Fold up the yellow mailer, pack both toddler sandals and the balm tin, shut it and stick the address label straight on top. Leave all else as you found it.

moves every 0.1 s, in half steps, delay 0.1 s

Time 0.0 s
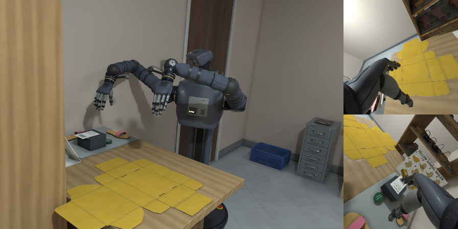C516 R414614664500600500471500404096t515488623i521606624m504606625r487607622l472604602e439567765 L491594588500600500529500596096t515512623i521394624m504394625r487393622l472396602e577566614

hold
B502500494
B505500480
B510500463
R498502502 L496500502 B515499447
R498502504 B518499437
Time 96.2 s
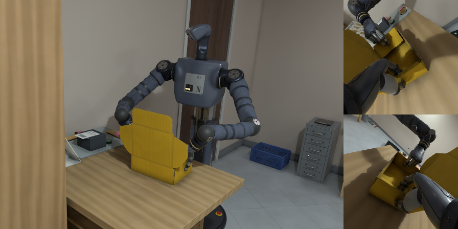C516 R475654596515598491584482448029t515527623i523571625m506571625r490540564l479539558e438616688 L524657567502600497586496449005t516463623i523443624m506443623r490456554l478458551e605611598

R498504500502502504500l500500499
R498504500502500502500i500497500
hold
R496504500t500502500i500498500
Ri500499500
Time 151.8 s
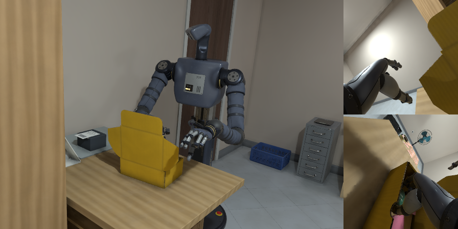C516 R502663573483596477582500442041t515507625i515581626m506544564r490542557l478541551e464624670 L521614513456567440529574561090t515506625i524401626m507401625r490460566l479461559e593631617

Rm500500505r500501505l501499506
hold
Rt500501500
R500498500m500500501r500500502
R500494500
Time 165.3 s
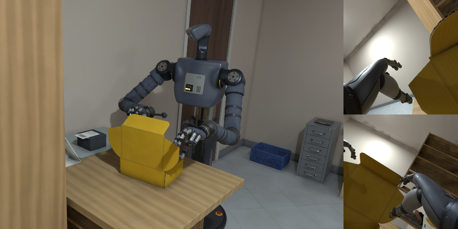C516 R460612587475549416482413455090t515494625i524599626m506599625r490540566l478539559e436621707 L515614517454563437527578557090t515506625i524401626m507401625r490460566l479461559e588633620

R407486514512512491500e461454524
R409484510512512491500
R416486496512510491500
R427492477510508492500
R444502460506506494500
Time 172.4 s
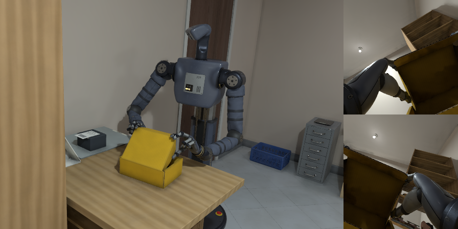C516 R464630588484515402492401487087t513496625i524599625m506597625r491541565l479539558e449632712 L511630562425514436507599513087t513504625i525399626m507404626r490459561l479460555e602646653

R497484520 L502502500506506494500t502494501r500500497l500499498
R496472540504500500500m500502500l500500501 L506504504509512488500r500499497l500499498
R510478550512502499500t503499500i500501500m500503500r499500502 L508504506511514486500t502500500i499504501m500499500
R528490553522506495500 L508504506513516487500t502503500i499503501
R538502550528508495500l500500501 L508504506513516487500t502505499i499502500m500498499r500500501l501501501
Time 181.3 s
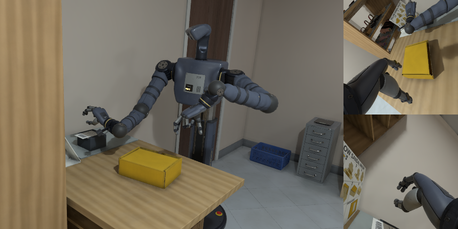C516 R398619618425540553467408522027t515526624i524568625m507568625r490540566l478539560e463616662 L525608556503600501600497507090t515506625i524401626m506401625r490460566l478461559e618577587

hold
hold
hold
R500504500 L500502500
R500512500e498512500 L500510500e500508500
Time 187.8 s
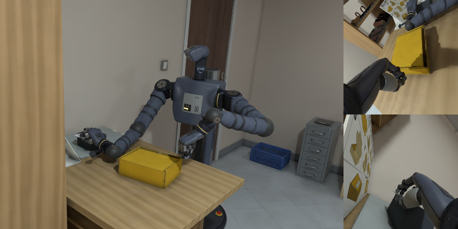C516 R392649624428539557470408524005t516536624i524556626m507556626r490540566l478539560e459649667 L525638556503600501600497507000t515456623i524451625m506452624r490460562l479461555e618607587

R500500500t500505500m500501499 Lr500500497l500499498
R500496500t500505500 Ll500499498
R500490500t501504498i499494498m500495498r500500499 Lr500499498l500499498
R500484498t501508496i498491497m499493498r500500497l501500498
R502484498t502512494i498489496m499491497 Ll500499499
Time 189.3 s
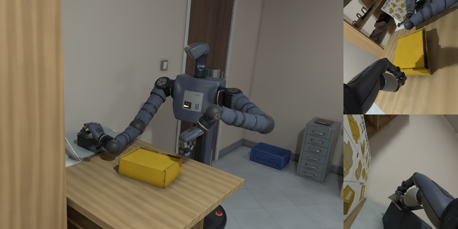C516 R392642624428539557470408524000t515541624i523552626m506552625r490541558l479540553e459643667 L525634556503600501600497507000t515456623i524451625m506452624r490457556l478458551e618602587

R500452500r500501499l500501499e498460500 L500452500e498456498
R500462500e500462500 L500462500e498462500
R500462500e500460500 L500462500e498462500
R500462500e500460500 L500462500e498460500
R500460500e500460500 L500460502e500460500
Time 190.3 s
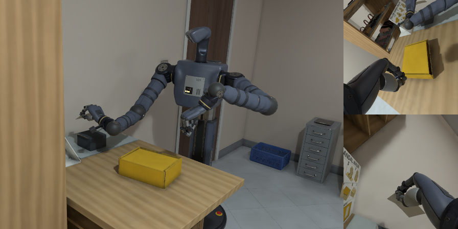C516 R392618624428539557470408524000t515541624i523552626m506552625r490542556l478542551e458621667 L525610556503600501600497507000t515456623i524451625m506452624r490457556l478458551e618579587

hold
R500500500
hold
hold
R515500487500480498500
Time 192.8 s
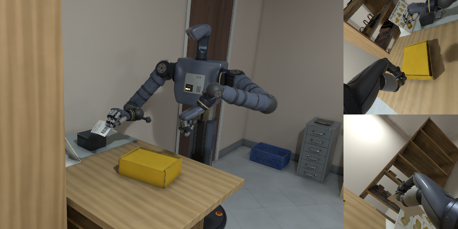C516 R434620591454553429478415452000t514541624i523552626m506552625r490543555l478542551e442628715 L523612557503600501600497507000t515456623i524451625m506452624r490457556l478458551e617579587

R537504484504454498500e463464512 L484524507
R539506486504452498500e466466509 L486522507
R539506486504452500500e470468501 L488522507
R539506488504452502500e474472493 L488522507
R539504488504452502500 L488522507
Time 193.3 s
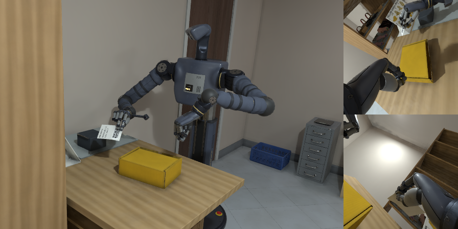C516 R447621586489556418502417444000t514541624i523552626m506552625r490543555l478542551e432618717 L519619559503600501600497507000t515456623i524451625m506452624r490457556l478458551e614582587

R539504488504452500500 L488524509
R541506488504454502500 L486524509
R539508488504454502500 L486524509
R539508488504452502500 L488524507
R541508488502452504500e504492448 L488524505
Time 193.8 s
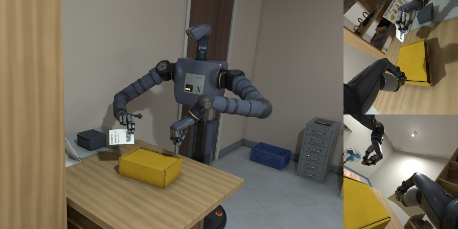C516 R460623583525559423529420448000t514541624i523552626m506552625r490543555l478542551e428612711 L515625562503600501600497507000t515456623i524451625m506452624r490457556l478458551e612585587

R542508490502452504500e509494442 L488524507
R544508492504452504500 L486526509
R546506494504454504500 L486524507
R546508494504454504500 L492512504
R544510494502452504500
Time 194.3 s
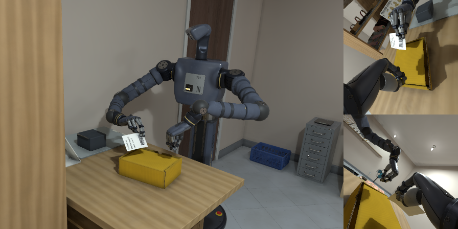C516 R473626582553562443552422464000t514541624i523552626m506552625r490543555l478542551e430610694 L511632564503600501600497507000t515456623i524451625m506452624r490457556l478458551e609588587

R546510492502454504500 L502500500
R544508490504458504500
R528504493502474502500
hold
hold
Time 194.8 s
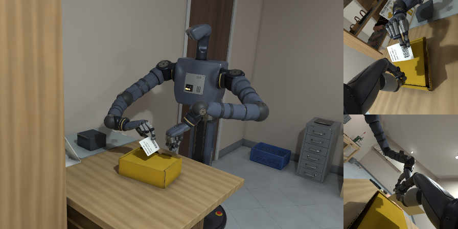C516 R485628581569565467564425486000t514541624i523552626m506552625r490543555l478542551e438605674 L511633563503600501600497507000t515456623i524451625m506452624r490457556l478458551e609588588

hold
hold
hold
R502500500
hold
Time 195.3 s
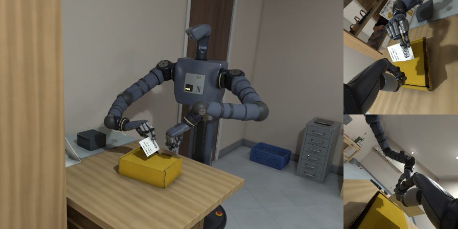C516 R485628581569565468564425486000t514541624i523552626m506552625r490543555l478542551e438605674 L511633564503600501600497507000t515456623i524451625m506452624r490457556l478458551e609588588

L500500500
hold
hold
R502518500500502502500
R502534504498504506500
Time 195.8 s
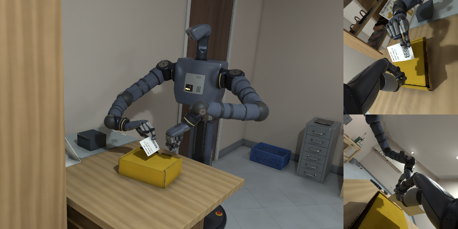C516 R485628581569565468564425486000t514541624i523552626m506552625r490543555l478542551e438605674 L511633563503600501600497507000t515456623i524451625m506452624r490457556l478458551e609588588

R502538506496506506500t500512495m500493496
R500534506496506506500
R502526504498506504500
R502514502
R502508498500504500500
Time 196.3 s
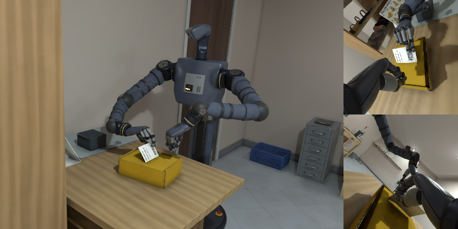C516 R486637582564567463567427484000t514541624i523552626m506552624r490543555l478542551e439609677 L511633564503600501600497507000t515456623i524451625m506452624r490457556l478458551e609588588

R502508498
R498508502500500498500
R494508504
R492508504498500498500
R492510506496500496500
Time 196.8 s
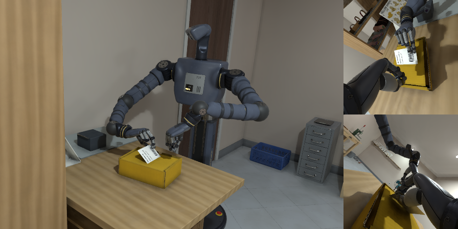C516 R485639582564566462566427483000t514541624i523551626m506552624r490543555l478542551e439610678 L511633564503600501600497507000t515456623i524451625m506452624r490457556l478458551e609588588

R492512508496500496500
R494514508498500496500
R494512506
R496506504498500498500
R498502502
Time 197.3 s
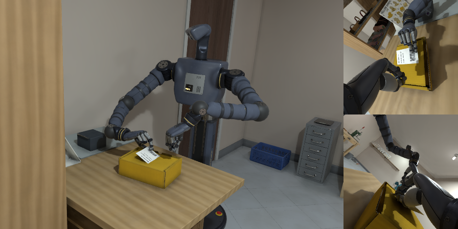C516 R483643584566563460563424485000t514541624i523551626m506552624r490543555l478542551e440612679 L511633564503600501600497507000t515456623i524451625m506452624r490457556l478458551e609588588

R500502500
hold
hold
hold
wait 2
R500498502
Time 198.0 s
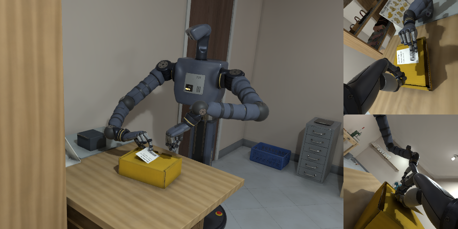C516 R483643584567563460563424485000t514541624i523551626m506552624r490543555l478542551e441613679 L511633564503600501600497507000t515456623i524451625m506452624r490457556l478458551e609588588

hold
hold
hold
L474508503
L448516508
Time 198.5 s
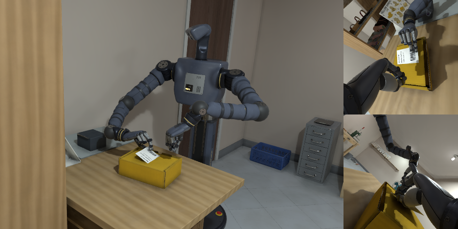C516 R483643584567563460563424485000t514541624i523551626m506552624r490543555l478542551e440613679 L511633564503600501600497507000t515456623i524451625m506452624r490457556l478458551e609588588

L432518509
L426518509
L430518509
L438518509498500500500
L456522506
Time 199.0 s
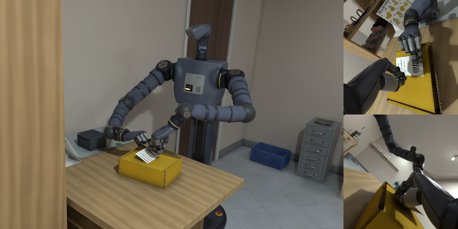C516 R483643584567563460563424485000t514541624i523551626m506552624r490543555l478542551e440613679 L493638565503600501600497507000t515456623i524451625m506452624r490457556l478458551e592591587

L474526505
L490528504e490506504
L498526502
R502500498t501511496i499494498 L500522502
R504500498 L500520504
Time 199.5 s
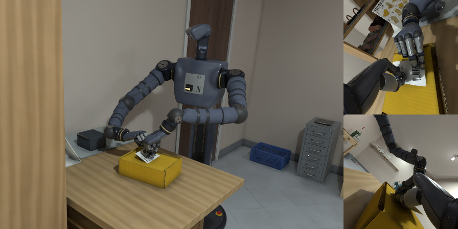C516 R483643584567563460563424485000t514541624i523551626m506552624r490543555l478542551e440613679 L486644566504600500600496507000t515456623i524451625m506452624r490457556l478458551e585593588

R502500498 L500514502
L502510498
L496498494
R500502498 L489488487
L479490475
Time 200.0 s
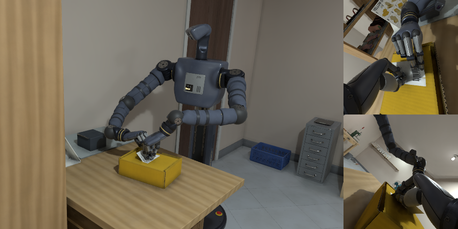C516 R483643584567562460563424485000t514540624i524552626m506551624r490543555l478542551e441613679 L486646567503600500600497507000t515456623i524452625m506452624r490457556l478458551e584594589

R500500500 L475498469
R500500502 L485510481
L496518496
L502514502
R502500500t501512496m500495498 L504512502
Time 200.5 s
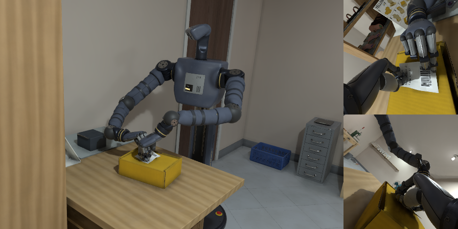C516 R483644584567563459563424485000t514540624i524552626m506551624r490543555l478542551e441613679 L481646561503600500600497507000t515456623i524452624m506452624r490457556l478458551e578593590

R502502498 L504502508
L503492516
R502502498 L503492528
L505498534
L505512522
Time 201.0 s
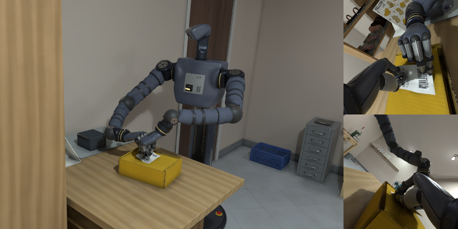C516 R483644584567562460563424485000t515540624i524551626m507551624r490543555l478542551e441613679 L481645565503600500600497507000t515456623i524451625m506452624r490457556l478458551e579593589

L502518508
L500518502
Rt499513495m499498498
hold
hold
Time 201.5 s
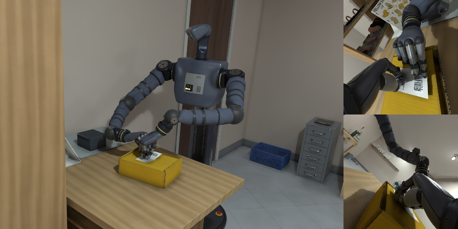C516 R484644584567563460563424485000t516539625i524552626m506549624r490543555l478542551e441613678 L482646568503600500600497507000t515456623i524452624m506452624r490457556l478458551e581595590

Rt499507498i499496499m500499500
Rt500501500i500501500m500500501
Rt500499500i500501500m501502501
R496498500t500498500i500506501m501504500
R484498507t500498499i500506501m501505500
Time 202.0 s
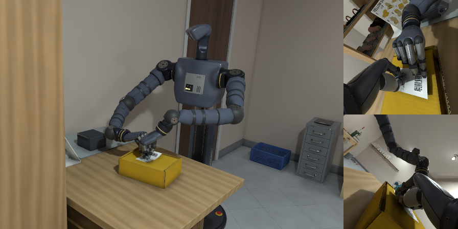C516 R484644584567563460563424485000t516537625i524552626m506549624r490543555l478542551e441613678 L482646568503600500600497507000t515456623i524452624m506452624r490457556l478458551e581595590

R467496517t499495499i500512500m500509501r500499502l500499501
R455492526t499489498i501518498m500514501r500498506l501497503
R449490528t499488498i501518497m500512501r500499504l500499504
R449488526t499490498i501512497m500508501r500497504l501499503
R449482524502500500500i500501500r500499505l500501504
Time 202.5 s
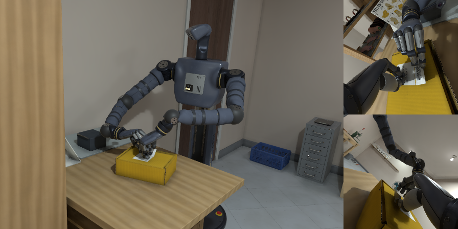C516 R476642588567562459563423486025t515526624i524568625m507564624r490541560l478540554e438612682 L481646568502600500600498507000t515455623i524452625m506452624r490457556l478458551e580595590

R453464524t500497500i500496501l501499504
R461448524l500499504
R469448519t500500501i500497501r500500502 Lt502482492
R480456509t501502501l500500501
R490476504t501503501i500499500
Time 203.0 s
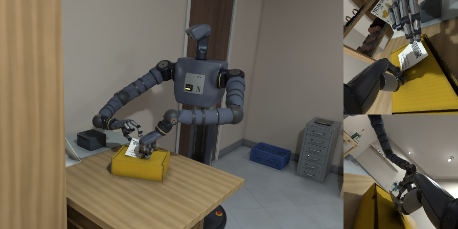C516 R465631594567562460563423485033t514520623i524568625m507567625r490540565l478539559e430607689 L481646568502600500600498507000t515455623i524452625m506452624r490457556l478458551e580595590

R496494500t501503501
Rt500503500
hold
Rt500502500
hold
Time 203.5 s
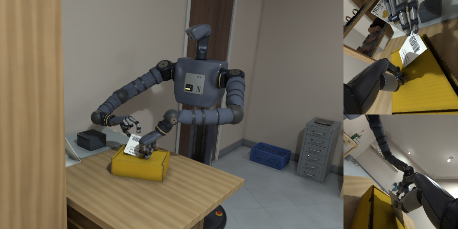C516 R464628595567563460563423485028t515524624i524567625m507567625r490540566l478539559e429605690 L481646568502600500600498507000t515455623i524451625m506452624r490457556l478458551e580595590

R500502496
Rt500501500
R500502496
hold
hold
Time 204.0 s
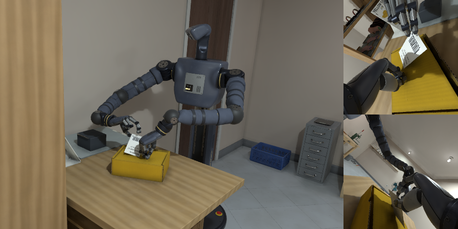C516 R464628594567562460563423485027t515525624i524567625m507567625r490540566l478539559e429605689 L481646568502600500600498507000t515455623i524451625m506452624r490457556l478458551e580595590

L506490494
R500500496 L508468494e508478490
R502492492 L520456501500498500500
R507484488t500499500 L542460508500496500500
R509488480 L554466512500494500500
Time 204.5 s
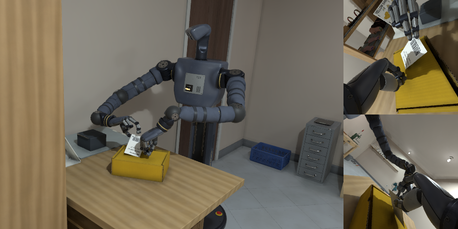C516 R464628593567562460563423485027t515525624i524567625m507567625r490540566l478539559e429605689 L484640568503600500600497508000t515455623i524451625m506452624r490457556l478458551e583592588

R511494474t499499500 L556474512500494500500
R511498474 L554482512502496500500
R509502474 L546484512502496500500
R509502476 L526490507
R507500478
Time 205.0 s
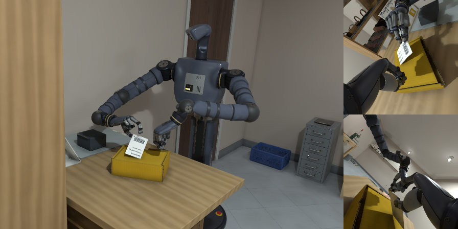C516 R466626587567563460563423485027t515525624i524567625m507567625r490540566l478539559e432604682 L497634571503600500599497512000t515455623i524451625m506452624r490457556l478458551e599590587

R505502486 L500500500
hold
hold
Rt501500500
hold
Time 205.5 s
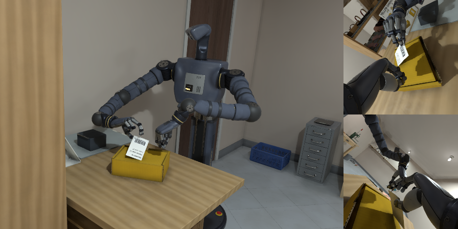C516 R468627584567563460563423485027t515525624i524567625m507567625r490540566l478539559e434604679 L499633571503600501599497513000t515455623i524451625m506452624r490457556l478458551e600589587

hold
R498500502
hold
hold
hold
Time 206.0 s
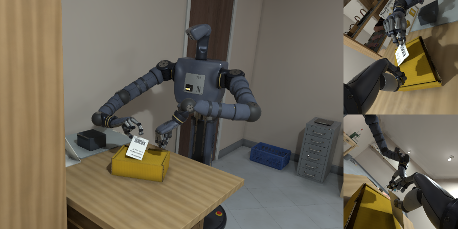C516 R467627584567563460563423485027t515525624i524567625m507567625r490540566l478539559e434604679 L499633571503600501599497513000t515455623i524451625m506452624r490457556l478458551e600589587

R500508504
R500516510
R497524514
R497526514t499500499 L500500502
R499530512
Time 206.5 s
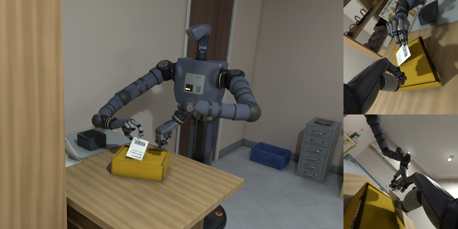C516 R467630586567563460563423485027t515525624i524567625m507567625r490540566l478539559e434605681 L499633571503600501599497513000t515455623i524451625m506452624r490457556l478458551e600589587

R499532512
R502532508
R502530506t500500501
R502524504
R500516502
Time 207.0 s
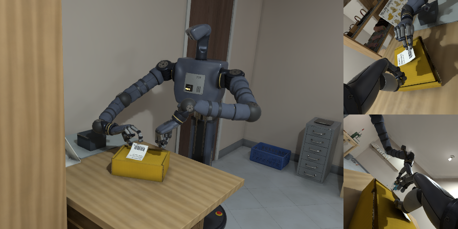C516 R467638589567562460563423485027t515525624i524567625m507567625r490540566l478539559e435608682 L499633572503600501599497513000t515455623i524451625m506452624r490457556l478458551e600589587

R500512502
R500510502t501500500
hold
hold
hold
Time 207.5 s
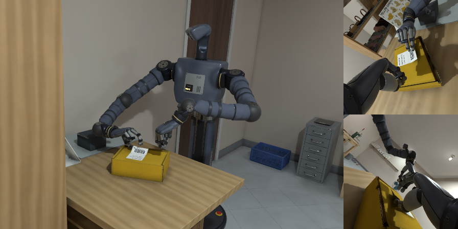C516 R467642589567562460563423485027t515525625i524567625m507567625r490540566l478539559e436609681 L499633572503600501599497513000t515455623i524451625m506452624r490457556l478458551e600589587

hold
L468506495
L434512491
L422514491
Rt500501500 L424516491
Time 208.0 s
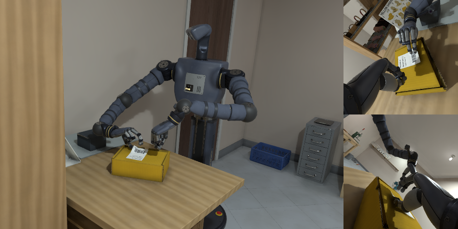C516 R467641589567563460563424485028t515524625i524567625m507567625r490540566l478539559e436609681 L492634570503600501599497513000t515455623i524451625m506452624r490457556l478458551e592590587

L426516491498498500500
L426516489e419494515
L430518489e423492519
L440522489
Rt499500500 L466526495
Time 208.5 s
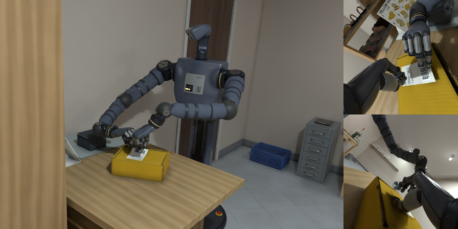C516 R467641589567563460563424485027t515525624i524567625m507567625r490540566l478539559e436609681 L471639567504600501599496514000t515455623i524451625m506452624r490457556l478458551e570590590

Rt499499500 L490526500
L500526500
L502524502502500502500
R500500500 L504516510508508508500
L509512520511516513500
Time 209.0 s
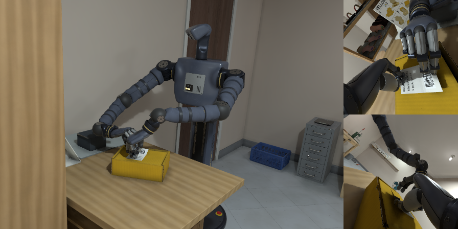C516 R467641589567563460563424485028t514524625i524567625m507567625r490540566l478539559e436609681 L467645567503600501599497514000t515455623i524452625m506452624r490457556l478458551e564592593

Rt501500500 L511510526515520515500
L511508524515520517500
L511508522515518517500
L511508524517520517500
Rt501501500 L509510524517520517500
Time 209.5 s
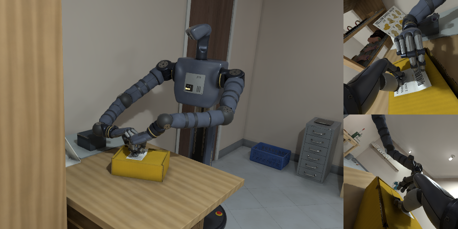C516 R467642589567563460563423485028t514524625i524567625m507567625r490540566l478539559e436609681 L468646573489598513599512498000t515455623i524451625m506453623r490457556l478458551e570599594

L509508520515518515500
L510500506506506504500
L509490486496494492500
L509490476491486486500
Rt501501499 L507492476487480483500
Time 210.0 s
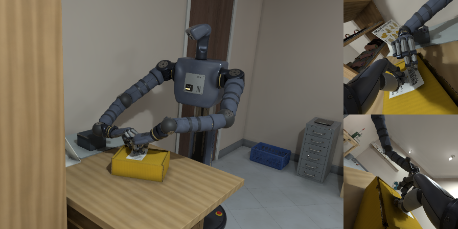C516 R467642589567563460563423485028t515524625i524567625m507567625r490540566l478539559e436609681 L470645576482596522597520489000t515455623i524451625m506452624r490457556l478458551e572601595

L505498476483478481500
L505498474483480481500e499468486
L505500474485480481500e495468488
L505502476485480483500
L505510486488488489500
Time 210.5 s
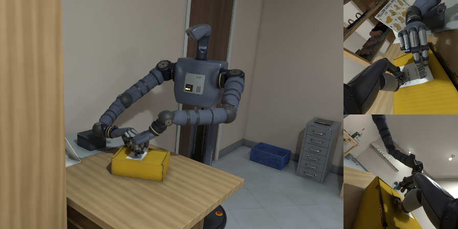C516 R467642589567563460563423485027t515525624i524567625m507567625r490540566l478539559e436609681 L472645567498600506600501508000t516455623i524451625m506452624r490457556l478458551e572594591

L504516494
Rt500500501 L508512508506506506500
L511512519511516513500
L511512524515520515500
L509512526517520515500m499508496
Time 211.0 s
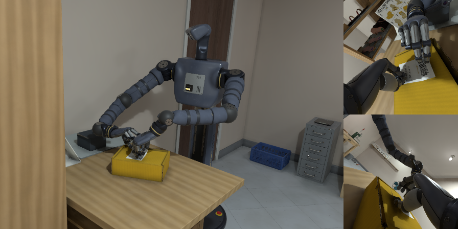C516 R467641589567562460563423485027t515525624i524567625m507567625r490540566l478539559e436609681 L474646567497600504600502508000t515455623i524451625m506452623r490457556l478458551e574595591

L509512526515520517500
L511512528515520517500
L511512528517520517500
L507512524517520515500
L494502510508508504500
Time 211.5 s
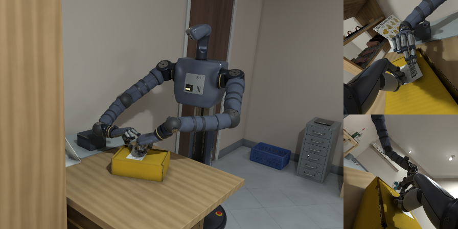C516 R467641589567563460563423485027t516525625i524567625m507567625r490540566l478539559e436609681 L475646574483597519598519491000t516455623i525451625m506453623r490457556l478458551e578602593

L478492493498496494500
L467490487491488488500
Rt499499500 L463492484485482483500
L463496484483478481500
L461496482483478481500
